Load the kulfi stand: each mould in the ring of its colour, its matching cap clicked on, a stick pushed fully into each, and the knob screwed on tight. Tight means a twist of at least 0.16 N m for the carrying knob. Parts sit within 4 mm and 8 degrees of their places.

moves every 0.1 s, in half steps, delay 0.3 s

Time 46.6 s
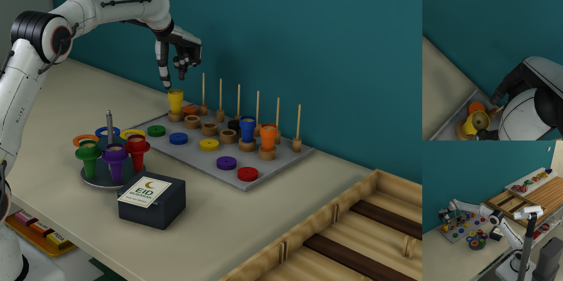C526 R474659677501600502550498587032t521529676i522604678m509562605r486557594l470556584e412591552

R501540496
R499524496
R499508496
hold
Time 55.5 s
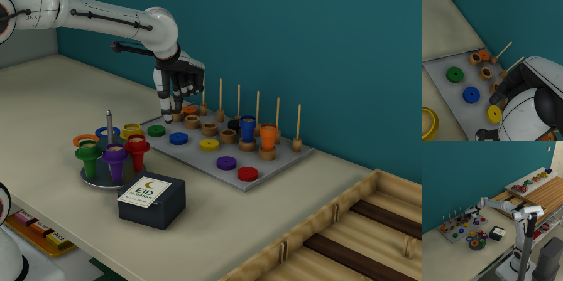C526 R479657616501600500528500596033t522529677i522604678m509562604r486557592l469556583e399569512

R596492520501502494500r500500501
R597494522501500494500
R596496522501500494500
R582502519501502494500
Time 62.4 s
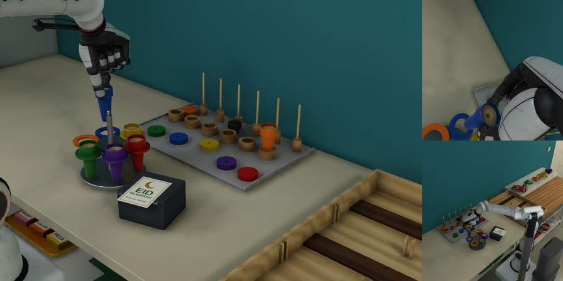C526 R432642612508600500506500600022t522537676i522596678m509564589r486560580l469560572e379567488

R502508500
R502520500
R502538500
R502552500500500498500
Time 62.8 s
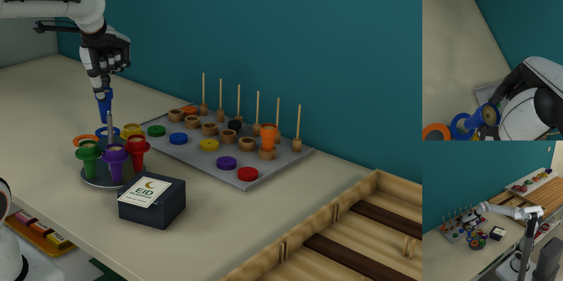C526 R432642612507600500506500600022t522537676i522596678m509564589r486560580l469560572e379567488

R502564500
R500568500
R499562498
R499550498
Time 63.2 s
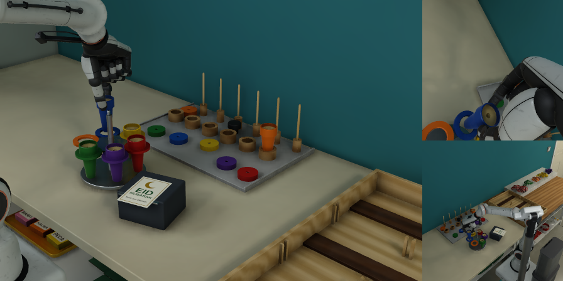C526 R432650613508600499505500600022t522537676i522596678m509564589r486560580l469560572e380566490

R499534498
R500520500
hold
R500500498
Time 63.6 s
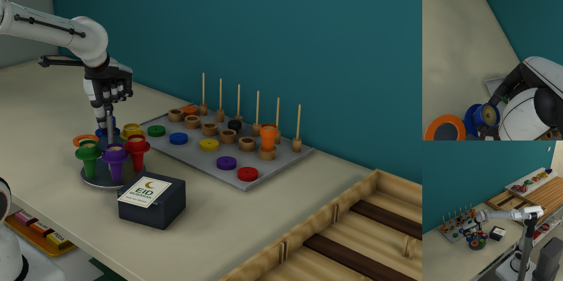C526 R432664613508600499505500600022t522537676i522596678m509564589r486560580l469560572e382566493

hold
hold
Rt501512498i501489498r500501499
Rt500504499i500496499
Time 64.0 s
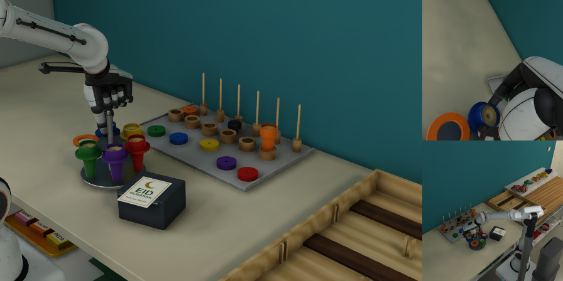C526 R432666613508600500506500600022t521536676i522596677m509564589r486560580l469560572e382566494

Rt500499500i500501500r500499500
Rt500499500i500501500r500499500
Rt500498500i500502500
Rt500498500i500502500
Rt500496500i500504500
Ri500502500m500500501r500500501l500500501
Rt500497500i500502500m500499508r500500505l500499502
Ri500501500m500497510r500499505l500498504
Rm500498511r500498510l501497508
Ri499501500m500500508l501498505
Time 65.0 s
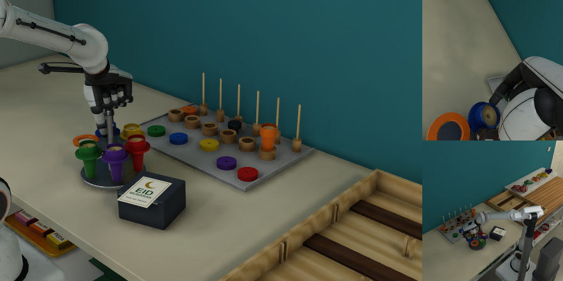C526 R432666613508600500505500600030t521531676i522601678m509563589r486560580l468560573e382566494

Rt500499500m500501506r500499507
Ri500501500l501498504
Rm500500502r500500503
hold
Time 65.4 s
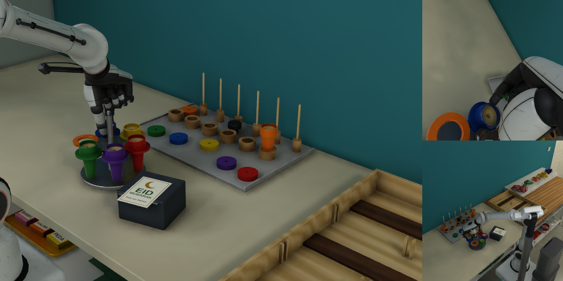C526 R432666613508600500505500600031t521530676i521603678m509562603r486558591l469557580e382566494

R499490498l500500502
R499476498
R498452500
R498432500m500500501
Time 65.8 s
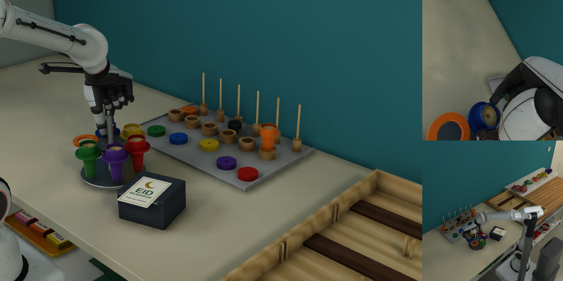C526 R432666613508600500505500600032t521529676i522604678m509561605r486557594l470555584e382566494

R513414499
R532408498498502500500
R564426500498506500500
R593458501498508500500
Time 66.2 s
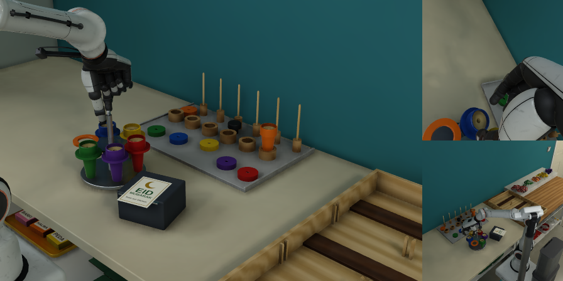C526 R433652613509600500505499600032t521529676i522604678m509561605r486558594l469555585e380566490

R607490500500508498500
R611506501501508496500
R613512502499508496500
R613514504499508496500
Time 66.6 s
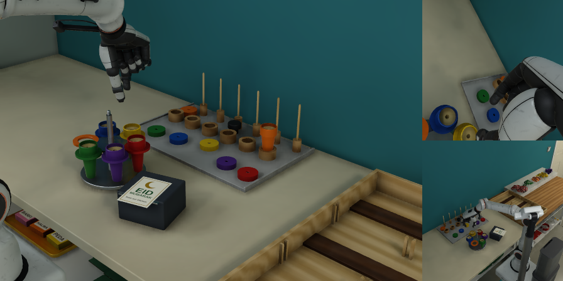C526 R450641613509600499510500599032t521529676i522604678m509561605r486558594l469555585e383566496

R613514502501508496500
R614516500501508494500
R611516501501510494500
R606516504501510494500
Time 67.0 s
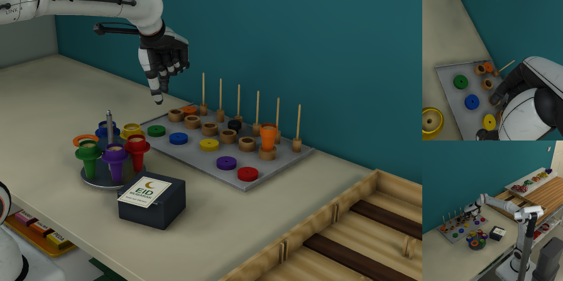C526 R475644614510599498516500599032t521529676i522604678m509561605r486558594l469555585e394567507

R607514502501508494500
R607516500501508494500
R607518502501508494500
R604522504501508494500
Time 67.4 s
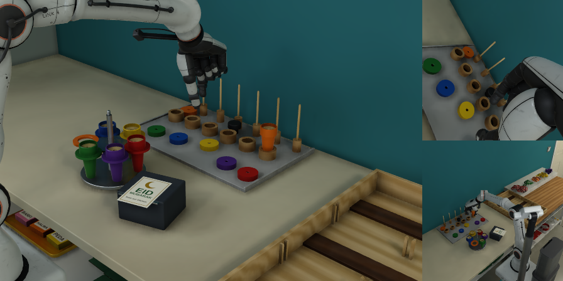C526 R496647615512599498521500598032t521529676i522604678m509561605r486558594l469555585e404570514

R607522502501508494500
R605520500501508494500
R595518499503508495500
R574518502503506495500
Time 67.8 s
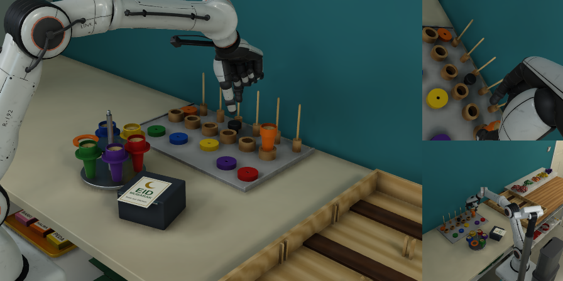C526 R519652615514599497527499596032t521529676i522604678m509561605r486558594l469555585e419577522

R543520503501504494500
R516520502
R500512502
hold
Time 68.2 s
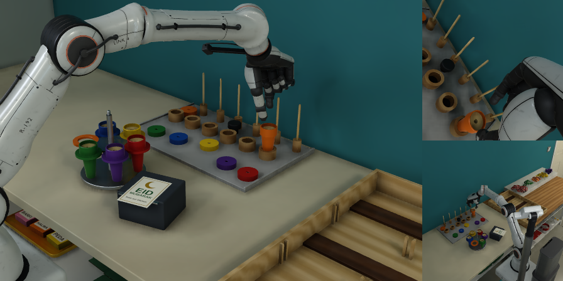C526 R538656616515599497531498595032t521529676i522604678m509561605r486558594l469555585e433587528

hold
hold
hold
hold
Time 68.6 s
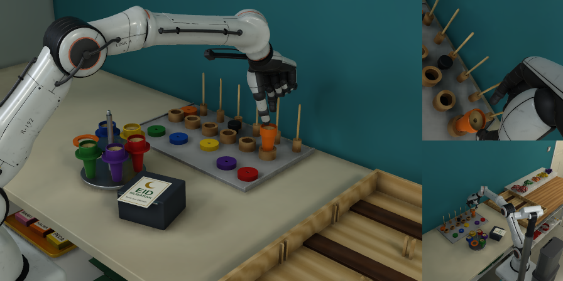C526 R539658616517599497532497595032t521529676i522604678m509561605r486558594l469555585e434588529

R499508498t501496500i500503500
R499518498
R499534498t500497500
R497542497
R496540499
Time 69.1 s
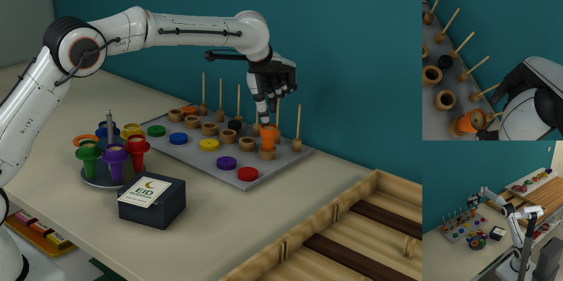C526 R539661616517599497532497595036t522527676i522606678m509561606r486558594l469555585e434588529

R498526500
R498510500
hold
hold
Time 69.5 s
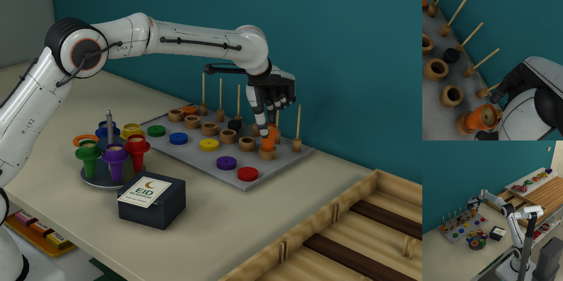C526 R539669616517599497532497595037t521526676i522607678m509561606r486558594l469555585e434589529

hold
Rt500503500i500498500
Rt500509500i500493500
Rt500512500i500489500
Rt500501500i499500500
Rt500504499i500496499m500500498r500500498l501501499
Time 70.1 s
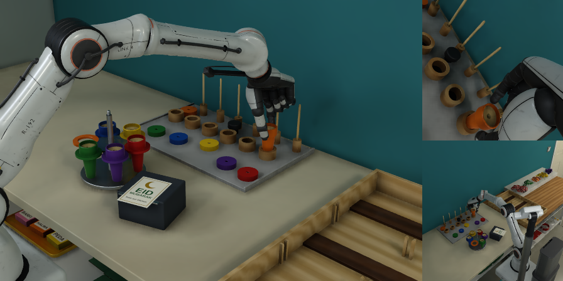C526 R539669616517599497532497595036t521526676i522606678m509561606r486558594l469555585e434589529

Rt501510498i501490498m500500496r500500496l501501497
Rt501518496i502482496m500499495r500500496l501501496
Rt501516497i502485497m500500495r500500496l501501496
Ri502485497m500500495r500500496l501501496
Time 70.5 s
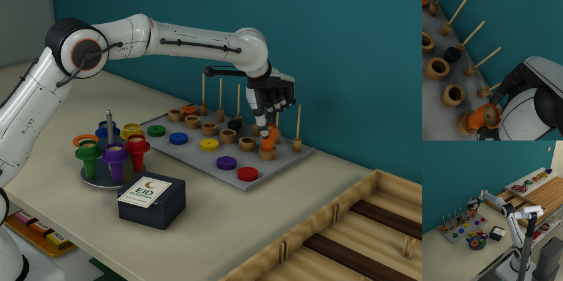C526 R539669616517599497532497595027t521533676i521601678m509561605r486558594l470555584e434589529

R500490498m500500495r500500496
R500480498m500500496r500501496l500501497
R498464500m500500496r500501496l500501497
R496456499m500500496r499501496l500501497
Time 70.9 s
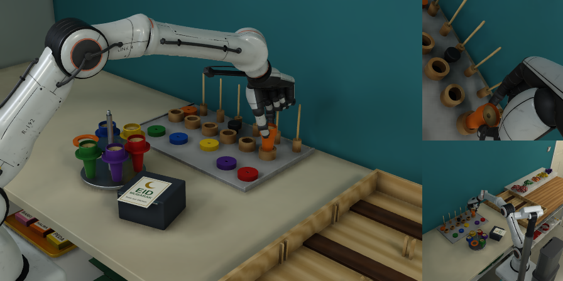C526 R539669616517599497532497595021t522537676i522597677m509561599r486558588l470557579e434589529

R498460500m500500496r499501496l500501497
R500472500
R500486500m500502498r500501497l500501498
hold
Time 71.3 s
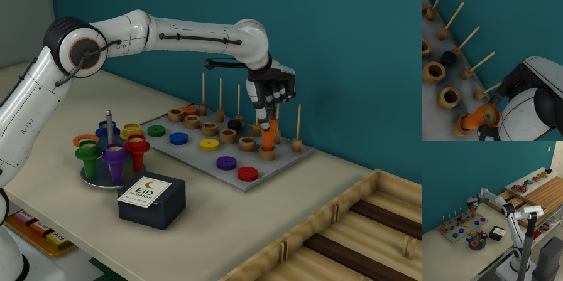C526 R539663616517598497532497595021t522537676i522597678m509561593r486558584l470558575e434588529

Rm500502498r500502498
hold
R498496500
R497486497
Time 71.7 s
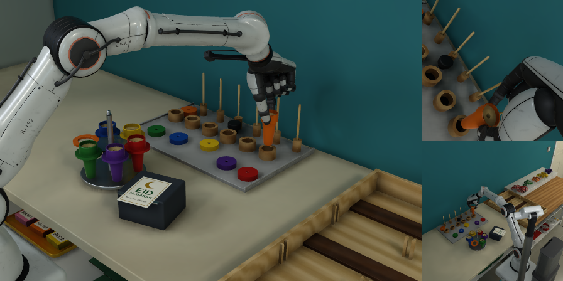C526 R539659616517599497532497595022t522537676i522597678m509564589r486560580l469559573e434588529

R491476496500498500500
R467470492500490500500
R438468491500482500500
R419466488500474500500
R406468487500470500500
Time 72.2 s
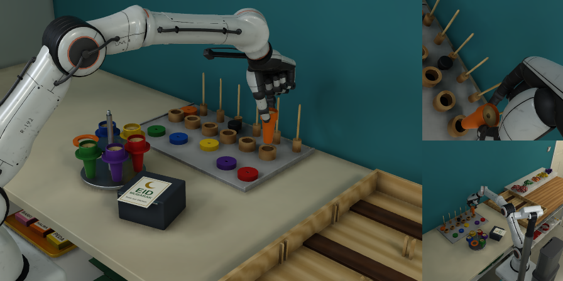C526 R538656616517599497530497595022t522537676i522597678m509564589r486561579l469559573e431586527

R399466485500470502500
R395462484499470504500
R393460483499468504500
R391460483499468504500
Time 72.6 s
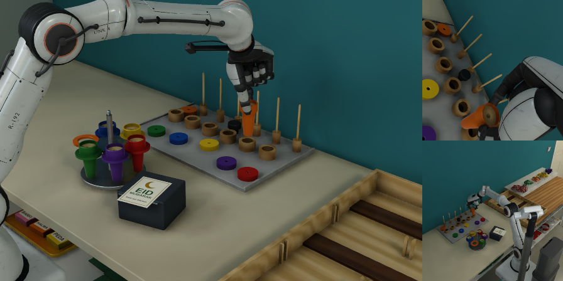C526 R522651614519598501514497599022t522537676i522597678m509564589r486561579l469559573e423579522

R393460483499470504500
R397462484499468504500
R397466482497468503500
R397466482497470505500
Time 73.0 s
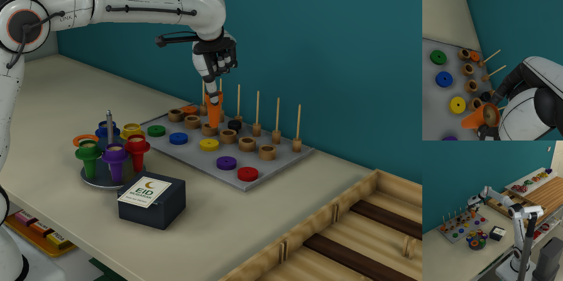C526 R496642611518598506488497599022t522537676i522597678m509564589r486561579l469559573e406570513

R397462482499468506500
R398460480499468504500
R397460482497468503500
R396460486497468503500
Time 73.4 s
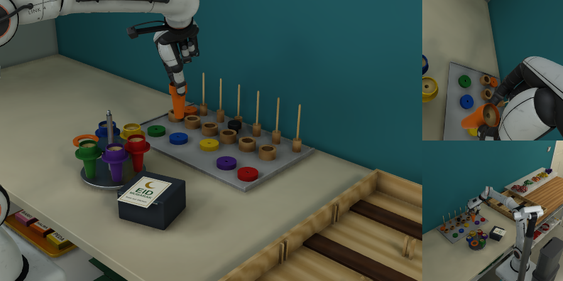C526 R473634608516598509465497594022t522537676i522597678m509564589r486561579l469559573e396567506

R400460487497470503500
R401460483499470504500
R396462478499468504500
R396470478497468503500
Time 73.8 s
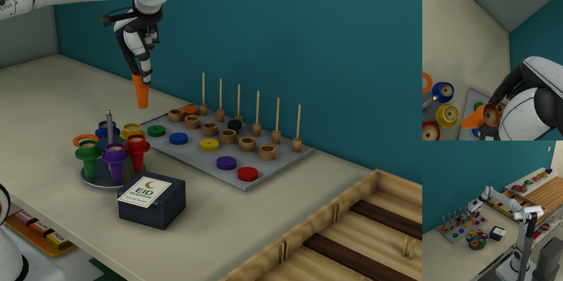C526 R450626605514598512444498583022t522537676i522597678m509564589r486561579l469559573e387566500

R407498483497472503500
R425532487499476506500
R451558492499484506500
R474570496499492504500
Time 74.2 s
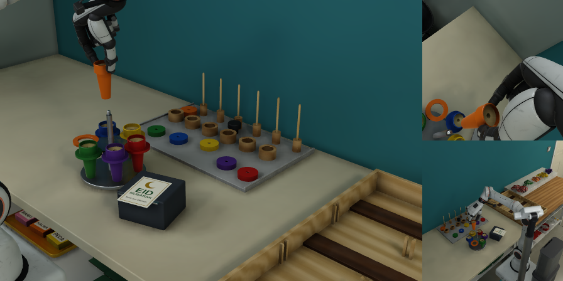C526 R430619601512598515428498570022t522537676i522597678m509564589r486561579l469559573e381566494

R492572498
R500564500
R502548500
R502528499
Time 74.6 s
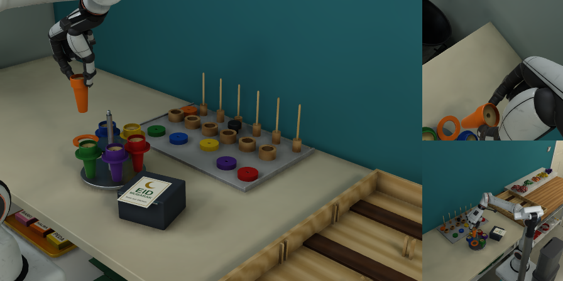C526 R418630600509598515420498560022t522537676i522597678m509564589r486561579l469559573e379566491

R501512496
hold
hold
hold
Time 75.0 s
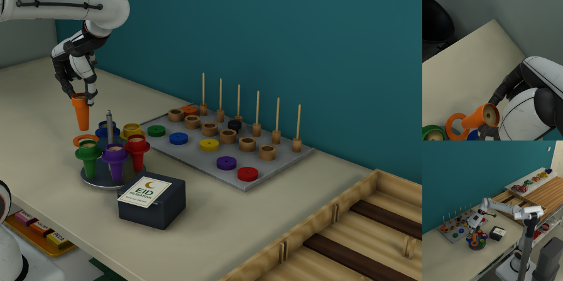C526 R418642600508599515420497560022t522537676i522597678m509564589r486561579l469559573e380566492

R502506499
R502518499
R502536499500500498500
R501552496
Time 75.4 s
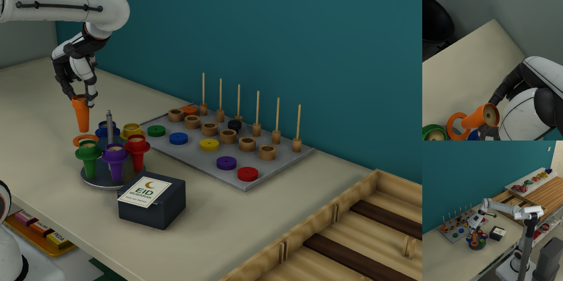C526 R418642600508599515420497560022t522537676i522597678m509564589r486561579l469559573e380566492

R497562495
R497566495
R499560498
R500548498
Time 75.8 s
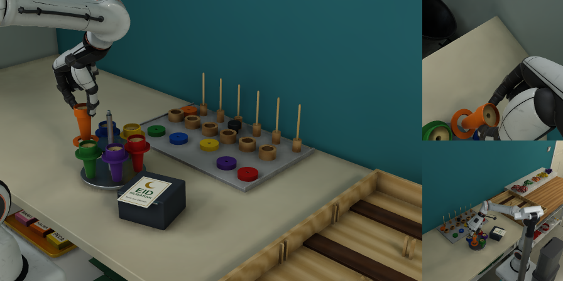C526 R419650600509598515420498560022t522537676i522597678m509564589r486561579l469559573e381566493

R500532498
R500520498
R500510498
hold
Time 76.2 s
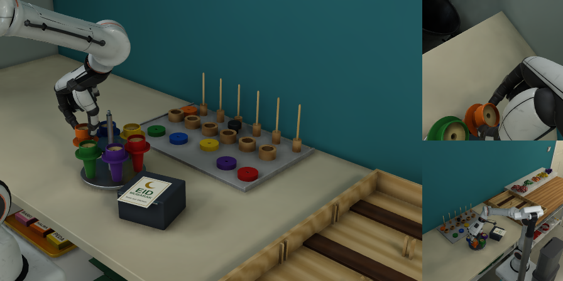C526 R418663600509598515420498560022t522537676i522597678m509564589r486561579l469559573e383566496

hold
Rt501511498i501489498
Rt500504499i500496499
Rt500499500i500501500
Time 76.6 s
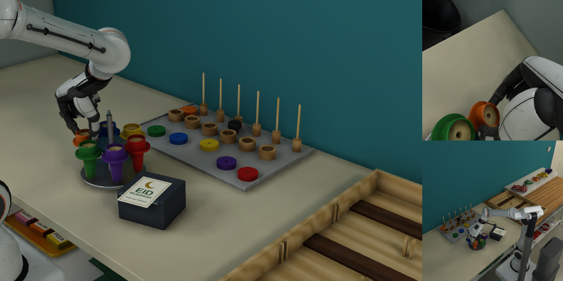C526 R419666600509598516420498560022t521537676i522597678m509564589r486561579l469559573e383566496

Rt500499500
Rt500498500i500502500
Rt500498500i500502500
Rt500497500i500503500
Rt500497500m500500501r500500501l500500501
Rt500497500i500502500m500499507r500496504l500500504
Rm500497510r500497509l501497507
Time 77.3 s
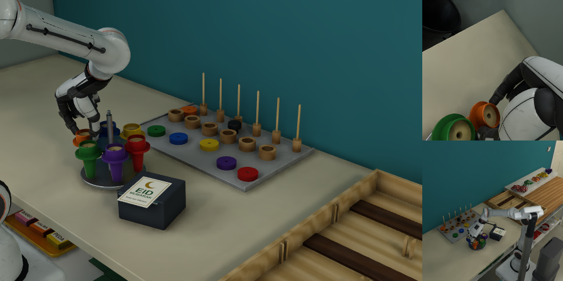C526 R418666599509598516420498560027t521534676i521600678m509564589r486561579l469559573e383566496

Rt501498500i500501500m500497511r500499506l501498504
Rm499500509r500500504l501497506
Rm499501506r500500503l501498505
Rl501499505
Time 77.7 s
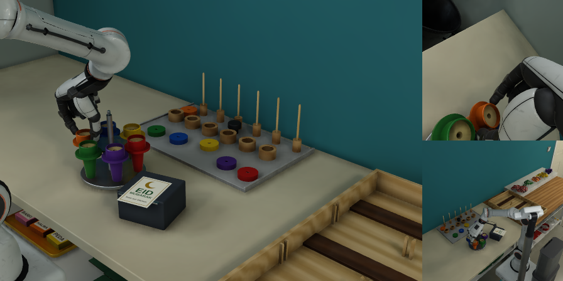C526 R418666599509598516420498560030t521531676i521603678m509561598r486557587l469557579e383566496

Rm500500502r500500503
R500498500r500500503l500500502
R502488499r500500503
R502474499r500500503
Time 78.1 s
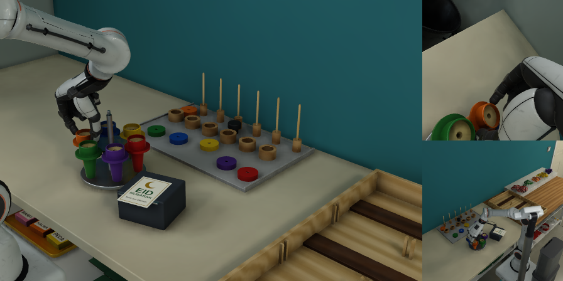C526 R418666599509598516420498560032t522530676i522604678m509562604r486557590l470555583e383566496

R502452499
R502434499
R504414499
R513404499500504500500
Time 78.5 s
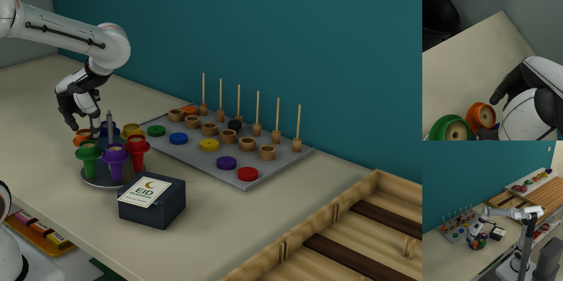C526 R419662600509598516420498560031t522530676i522604678m509561605r486557593l469555585e383566496

R539418500500514502500
R568444499498524501500
R588484502498532501500
R596518505498534500500
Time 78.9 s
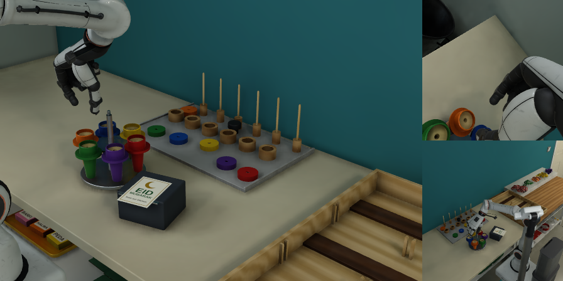C526 R423642600509598516423497564031t522530676i522604678m509561605r486557594l470555585e380566492

R597538508499536498500
R597544510499536498500
R593542507500536498500
R594542503501536496500
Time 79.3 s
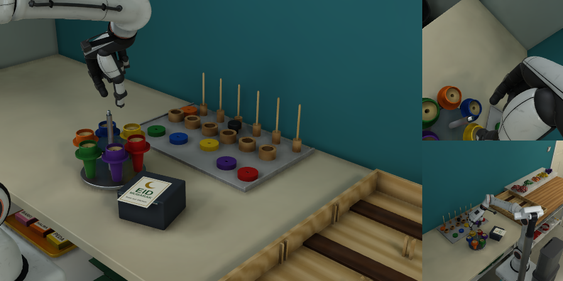C526 R440642600511599512438498579031t522530676i522604678m509561605r486557594l470555585e383566496

R593542501501536496500
R595544501501536496500
R597544502501536496500
R597544502499536496500
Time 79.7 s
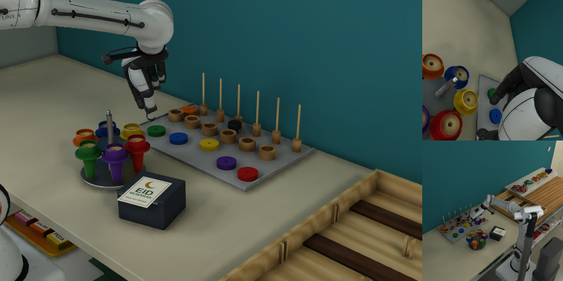C526 R461651602514599507461498592031t522530676i522604678m509561605r486557594l470555585e390566502

R595542501499536496500
R592540503501536496500
R594538505501536496500
R594538505499536496500
